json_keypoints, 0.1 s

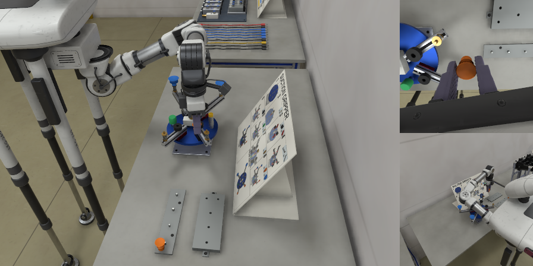R 605 -302 222, 0 -1 -100, 10 -99 1, 26. Base. Camera 661 -1060 820, -5 77 -63, 100 2 -5
{"arm": {"points": [605.2, -301.1, 342.5, 602.5, -278.7, 222.4, 607.2, -324.8, 222.6]}, "base": [0.0, 0.0, 0.000]}

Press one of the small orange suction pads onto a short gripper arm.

{"arm": {"points": [624.2, -265.2, 341.8, 623.8, -254.9, 221.8, 624.5, -274.9, 221.8]}, "base": [0.1, 0.1, 0.000]}
